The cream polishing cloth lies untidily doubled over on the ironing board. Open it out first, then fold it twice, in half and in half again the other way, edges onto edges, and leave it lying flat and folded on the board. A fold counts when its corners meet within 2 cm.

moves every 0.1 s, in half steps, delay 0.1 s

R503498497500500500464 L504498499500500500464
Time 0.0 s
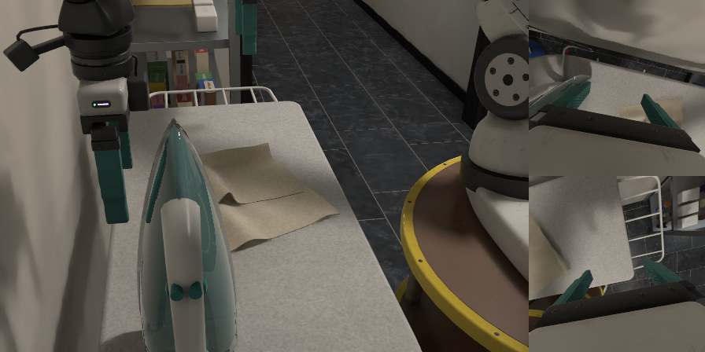C531 R488594534500600500486500599110e563496498 L452596401500600500486500599110e536507380

R504500492 L505500503
R507504483500498500500 L505504509500498500500
R511508467500496500500 L507510517500496500500
R512512452500494500500 L512514524500496500500
R517520434500494500500 L515518535500494500500
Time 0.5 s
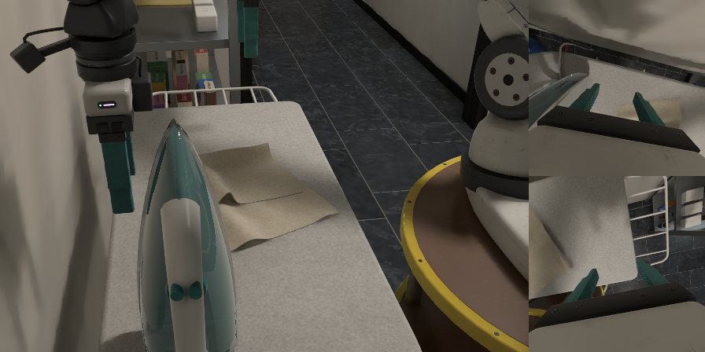C531 R489596529501600500484500599074e564495497 L453598404500600500484500599074e536508381

R520526418501492502500 L518524545501490502500
R524528409501490502500 L520528550501490502500
R524528404500490500500 L521528552500490500500
R524530404500490500500 L521530554500490500500
R524532404500490500500 L521528552501490502500
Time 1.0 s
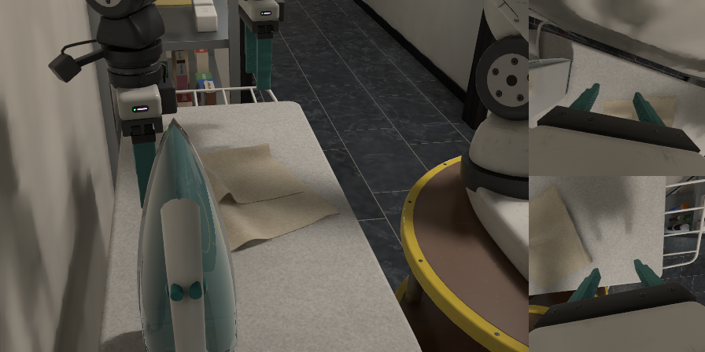C531 R494603509500600500476500597074e567490488 L457604416500600500476500597074e536508388

R524530404498488501500 L522528552500490500500
R524530402498488501500 L521530554502490499500
R524530402500490500500 L519530555502490499500
R524530404500490500500 L521528552501488502500
R524528411500490500500 L520526550501490502500
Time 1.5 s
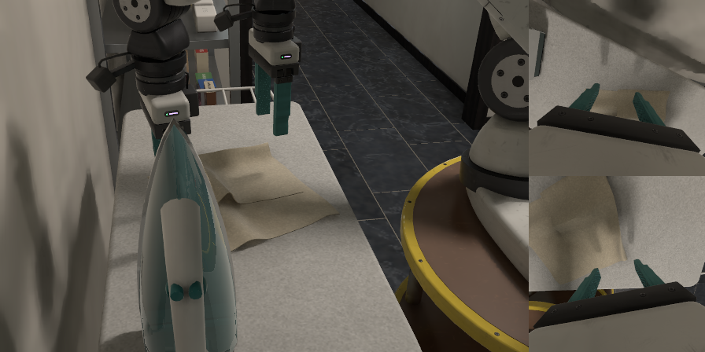C531 R500613479500600501465499594074e568487481 L463614433500600500465500594074e536510396

R522526422498492501500e480506498 L518522543500492500500
R515520441498494501500 L512516532500494500500
R511512461499496498500 L509512522500496500500
R508506472 L508506512
R508504479498498501500 L507504508503498501500
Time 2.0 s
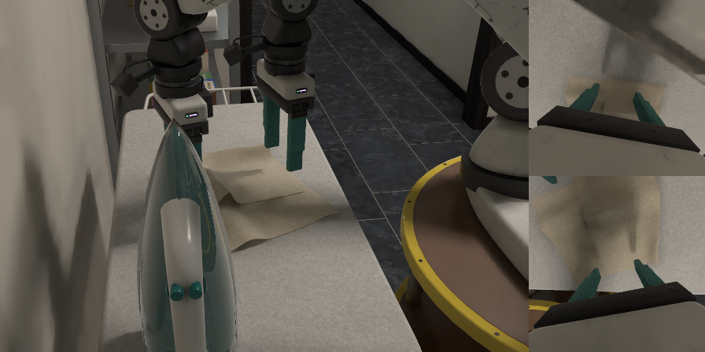C531 R504619463500600501460500591074e564487479 L466619442500600500459501591074e536513404

R506502486 L506502505
L503498501500500500500
L502498499
hold
R502498499
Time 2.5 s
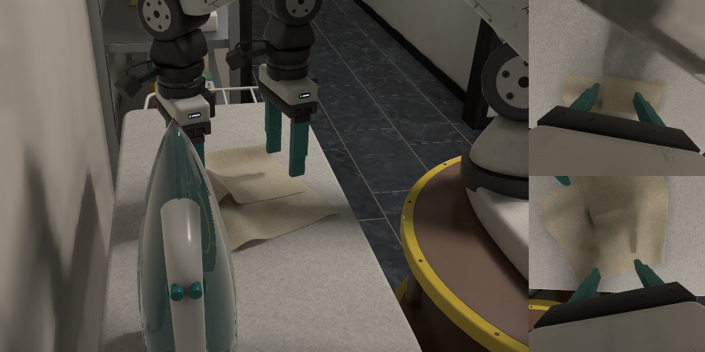C531 R505620461500600500459500591074e563487478 L467620444500600500459500591074e536513404

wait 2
R504496499 L503496497
hold
R503498497
L503498497
hold
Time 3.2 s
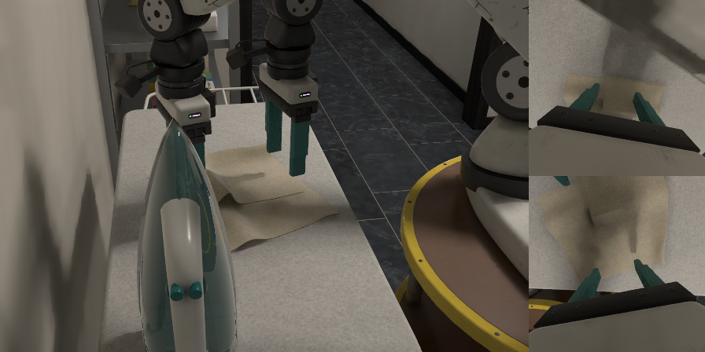C531 R505620461500600500459500591074e564487478 L467620443500600500459500591074e537513404

R502500499 L501500497
R503512497503500501500 L503512497
R503524495 L503524495503500501500
R502528493 L503530495
R505530494502500499500 L503530495
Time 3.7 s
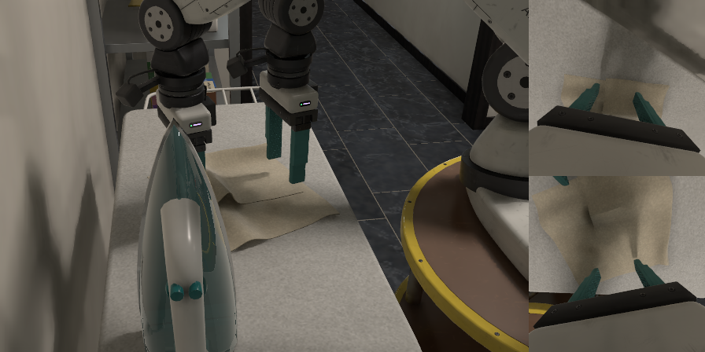C531 R505623460500600501459499591074e561488479 L467622443500600501459499591074e536514404

R505528496 L503526497
R503520497 L503520497
R501508497 L502510499
hold
R502498499
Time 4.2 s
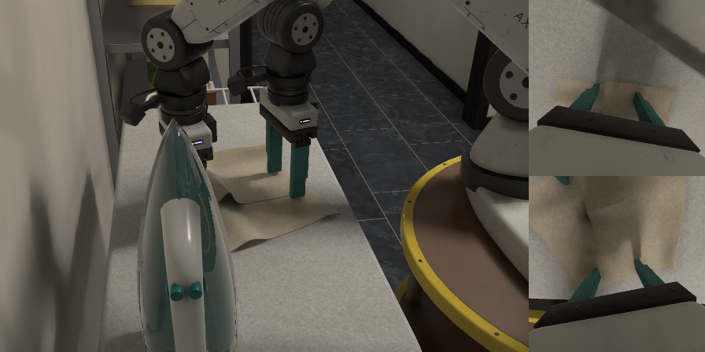C531 R505629460500600501459499591074e555491480 L467629442500600501459499591074e534516405

L503498497
hold
R502502499501500502500 L501502497
R502504499 L502504499501500502500
R501506497 L502506499
R501506497 L504506499
R502504499 L503506497
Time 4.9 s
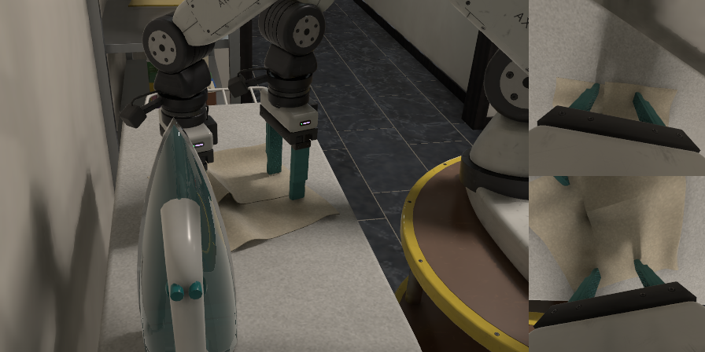C531 R505630460499600502459498591074e555491480 L467630442499600501459498591074e534516405

R504504499 L501506497
hold
R505504496500502500500 L503506497500502500500
R512504486500506500500 L506506492500506500500
R521504473500512500500 L508506487500512500500
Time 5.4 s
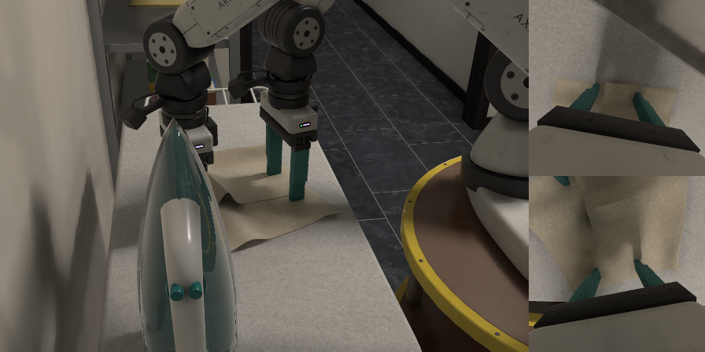C531 R505631460499600501459498591074e554492480 L467630442499600501459498591074e534516405

R531504459500518500500 L511506482500520500500
R535504451500522500500 L514506477500522500500
R536504449500524500500 L516506476500522500500
R536504447500524500500 L516506478500524500500
R536506447500522500500 L516506478500524500500
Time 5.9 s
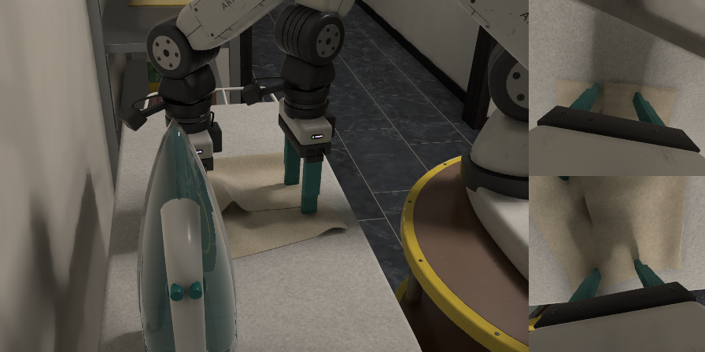C531 R512631450499600502475498597073e555489474 L469630439499600502475498597074e534514401

R533506452500520500500 L517506480500522500500
R527504460500518500500 L514508483499518498500
R520504471500512500500 L510508486499512498500
R512504484500506500500 L507506489500506500500
hold
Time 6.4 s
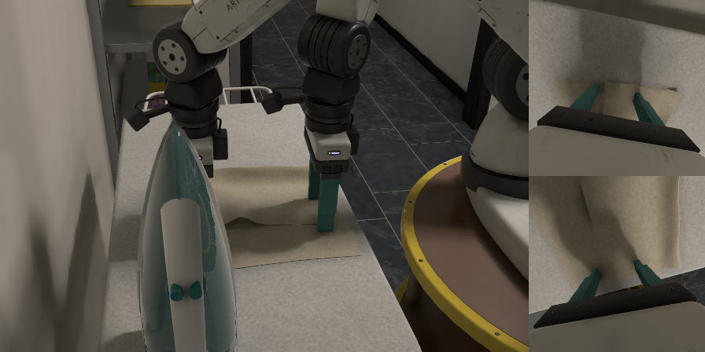C531 R518631439499600502492498600073e556488467 L472630436499600502492498600074e535512397

hold
R505504496
R505504496497500499500 L505506494497500499500
R505502496496500499490 L505504496496500499490
R505502503498500501490 L504504501497500499490
R504502507500500500475 L504504505498500501490
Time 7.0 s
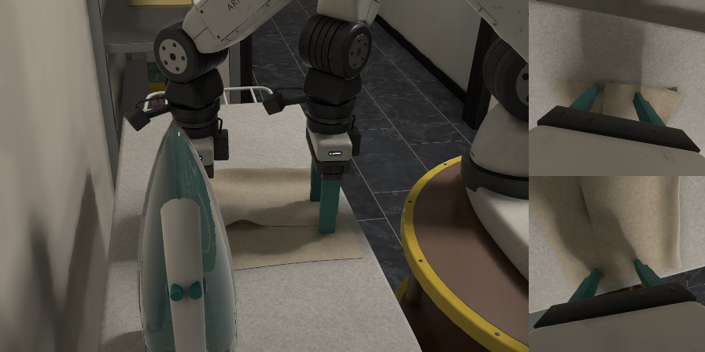C531 R519630438499600500493500600074e556488468 L472630435499600500493500600074e535512398

R503502510 L504504507
R502502512497500499464 L504504507497500499490
R501502510 L504504511499500498490
R501502510500500500490 L502504514500500500490
R502502508500502500490 L502504514
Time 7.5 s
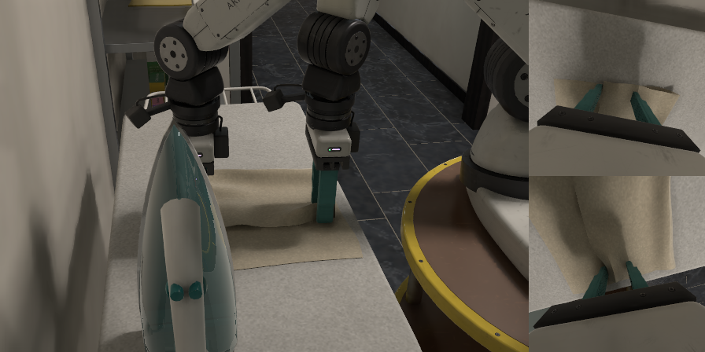C531 R519630441500600500493500600038e557488469 L472630437500600500493500600064e535513399

R501504510498502501490 L502504514
R502502512498500501490 L504504511497500499490
R502502514 L504504511498502501490
R502504508500500500490 L503504510500502500490
R503504501500500500490 L504504505500500500490
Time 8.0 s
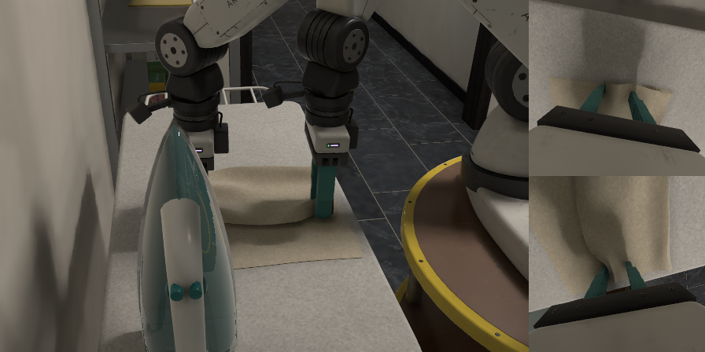C531 R519630444500600500493500600028e558487470 L472630440499600500493500600053e535514401

R502502499500500500490
R502502499500500500490 L503504497497500499490
R502504499500500500490 L503504497499500498490
R503502501500500500490 L503504495500500500490
R503502497498500501491 L503504495498500501490
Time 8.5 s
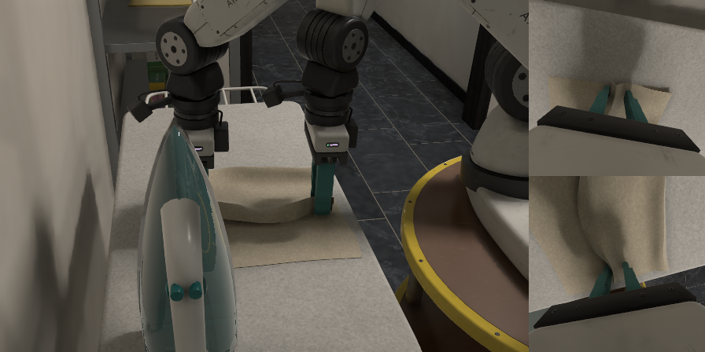C531 R519630444500600500493500600026e558487470 L472630441500600500493500600033e534514401

R503504497500500500490 L503504497498500501490
R503502497500500500494
R504504499500500500495 L503504495497500499490
R504504499498500501495 L503504495497500499490
R504502499500500500495 L503504495498500501490
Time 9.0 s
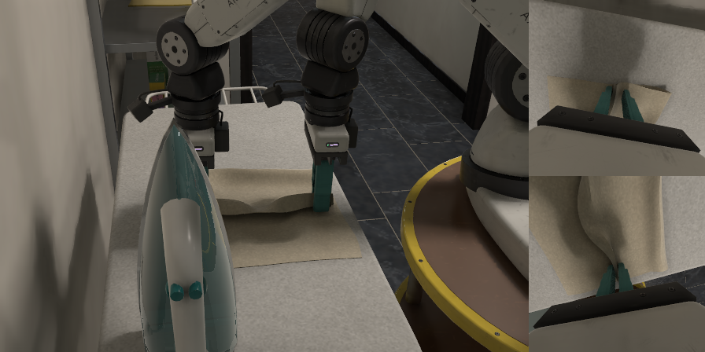C531 R519630444500600500493500600011e558487470 L472630441499600500494500600024e535514401

R502502499500500500500 L503504495500500500490
L505504494500500500493
L505504494497500499493
L503504495497500499493
hold
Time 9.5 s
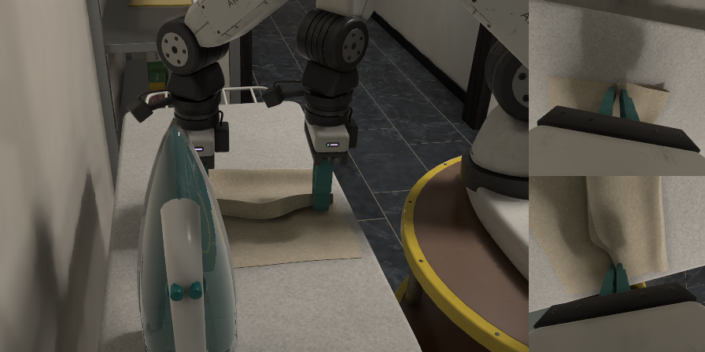C531 R519630444500600500493500600003e558487470 L472630441499600500494500600014e535514401

hold
hold
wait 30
R503500501 L503502497
R502490506 L503492503
R502476512 L503478510
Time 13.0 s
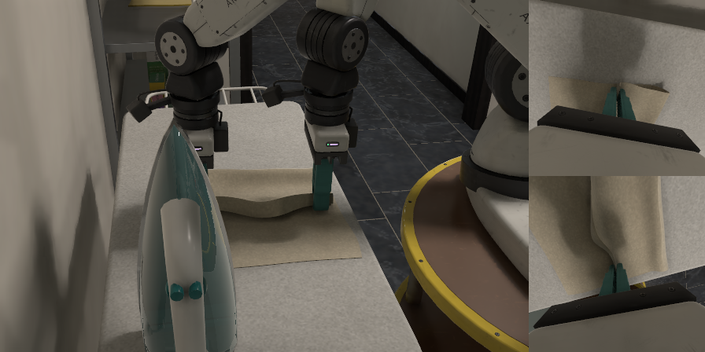C531 R519630444500600500493500600003e558487470 L472630441500600500494500600005e535514401

R503462516 L501462516500500500495
R501456516 L502454518
R500462515 L501460516
R501472510 L501472510
R501484504 L501486504
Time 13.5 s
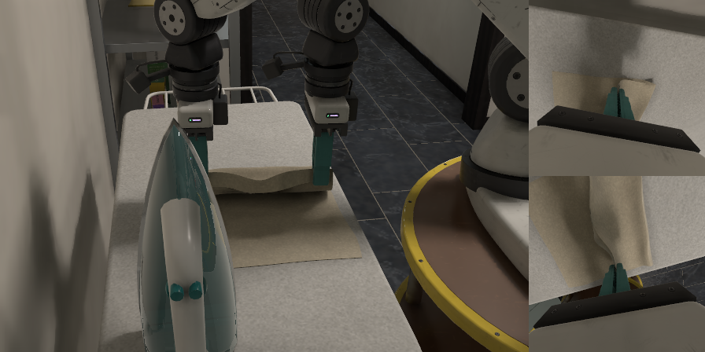C531 R518621449499600500493500600003e569484470 L472621446500600500494500600003e537512402

hold
hold
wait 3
R500494515 L502494512501498502500
R500488534500498500500 L500488527
R500484552 L498482547501498502500
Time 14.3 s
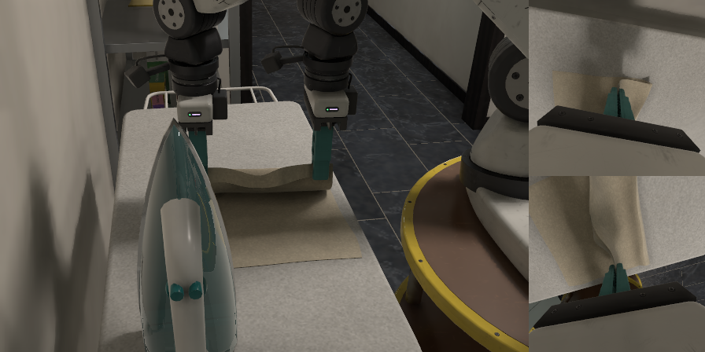C531 R518619451500600500493500600003e571483470 L471620447500600500493500600003e537512403

R498480568500498500500 L496476562503498501500
R497474583502498499500 L496472573503498501500
R497476589502496499500 L495476579503496501500
R493490592 L493488584503496503500
R493506592502496499500 L492506587505496503500
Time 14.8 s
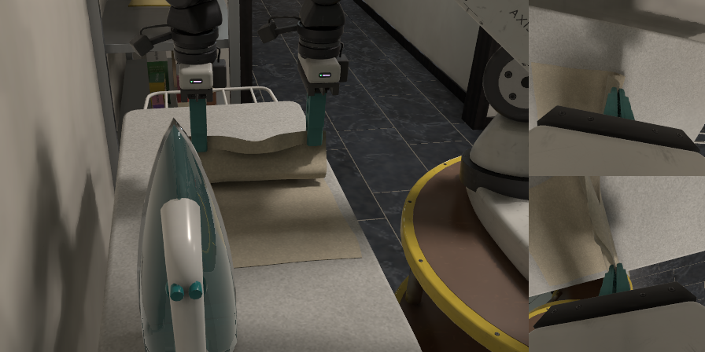C531 R517614471500600500491500600003e578482471 L470614465499600501491499600003e537517413

R494528588502496499500 L490528583505496503500
R492544580502496499500 L490546576503496503500
R491548572 L491550572503496503500
R493544565501496502500 L493546565
R494534554e472524544 L494534554503498501500
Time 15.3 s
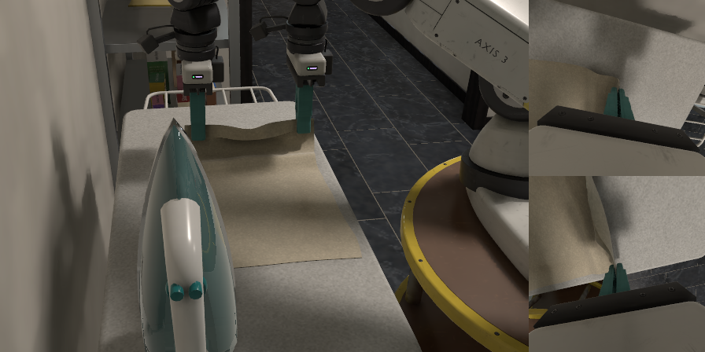C531 R514622494501600500487500599003e569487481 L467622488497600503487496599003e534535428

R495524545e478522538 L495522545
R497516537 L497514537
R499510530502500499540 L498510528503500501540
R499504517502500499540 L500506515503500501540
R501500504500500500540 L503500503500500500540
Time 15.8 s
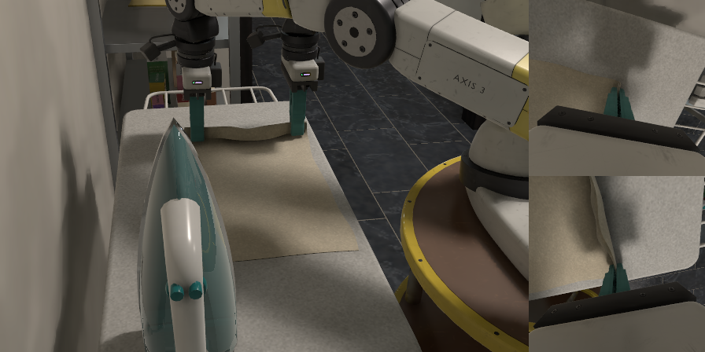C531 R513629507500600500486500599003e564491490 L465629500496600505486495599003e532554437

R501498497501500502540 L504498499500500500540
R501498497501500502540 L503500497500500500540
R504498499500500500528
L503498497
hold
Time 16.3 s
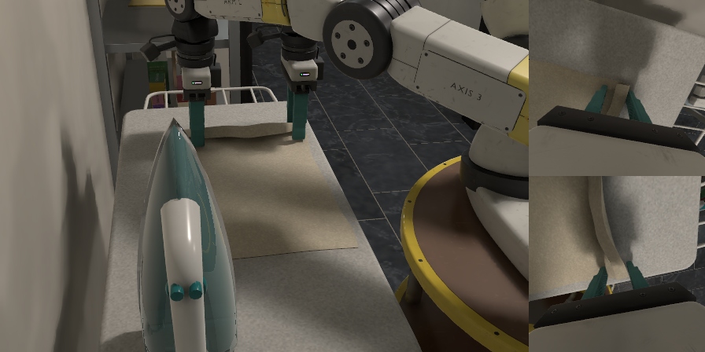C531 R513630508500600500486500599043e564492490 L465630501497600504486495599046e532557438

hold
hold
R501498502 L504498501
R498498515 L502496514506500505500
R498500532 L499494532511500509500
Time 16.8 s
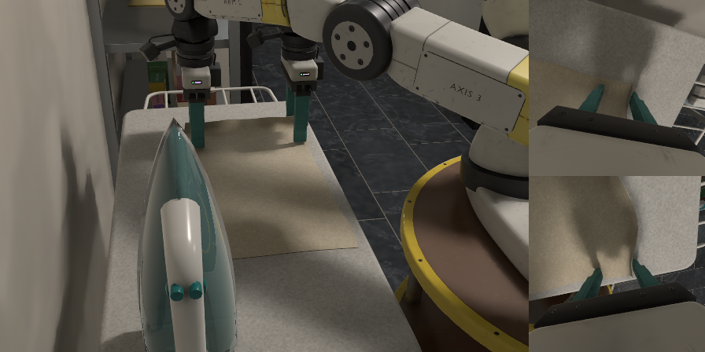C531 R513630508500600500486500599065e564492491 L465629501497600504486495599055e532558438

R496500547 L497490545516500510500
R494498554500500500511 L496490554518500511521
R493488552 L493482552517500514500
R495476544 L496470541514498512500
R495450516503504501500 L502448508508496504500
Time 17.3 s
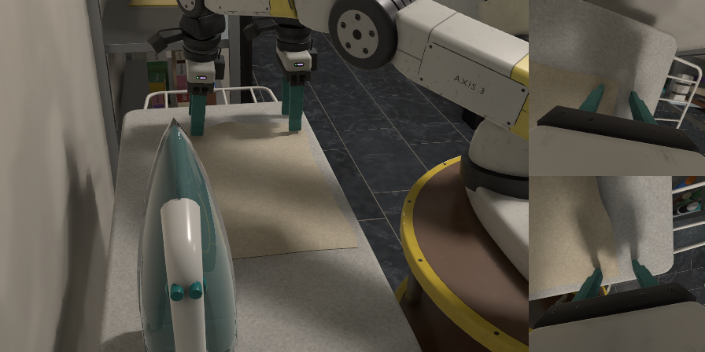C531 R511629521500600499486501599065e563495496 L463627514487598518487481597055e535554440

R494432489503510501500 L507430470501492497500
R485448479500520500500 L511448440500480494500
R474478483500530500500 L514478424500470492500
R467496487500534500500 L517496419499468490500
R467500487500534500500 L516500417501466489500
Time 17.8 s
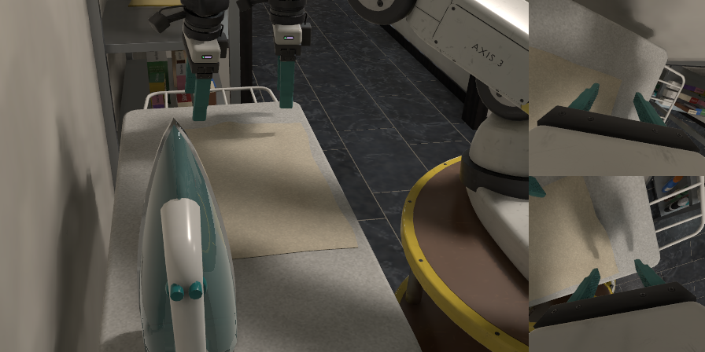C531 R506618520500600500501500600076e566491491 L464616506486597519473478594076e537535432

R469500487500534500500 L516500417499466490500
R469498487500534500500 L515500420499466490500
R469498487500534500500 L515500422500466492500
R469500487501534502500 L515500420498466492500
R468500485501534502500 L517500419498466492500
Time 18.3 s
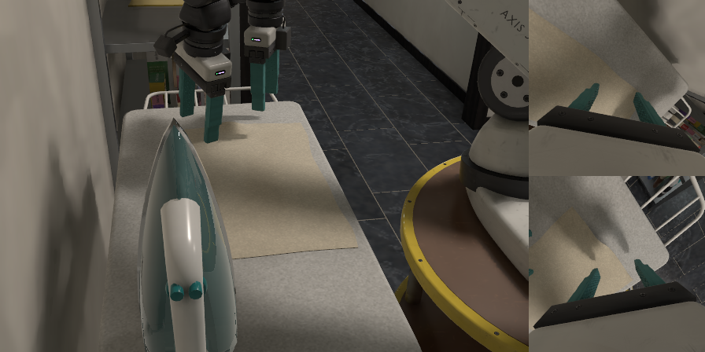C531 R497618517500600500534500594076e560493490 L468616484489598515442482579076e540519421

R467498487500534500500 L514500418498466492500
R469498487500534500500 L515500420498466492500
R469500487500534500500 L515502420498466492500
R469500487501534502500e475514501 L515502420498466492500
R467500487501534502500 L515500422498466492500
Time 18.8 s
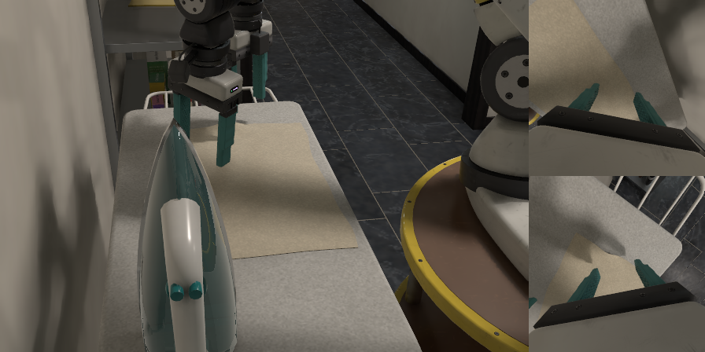C531 R487618514501600500563500578076e553496489 L471617461492599510418488556076e544510412

R467498489500534500500 L515500420496466495500
R468498485500534500500 L515502420496466495500
R469500487501536502500 L515502420498466492500
R469498487501534502500 L515500420496466495500
R469498487500534500500 L515500420496466495500
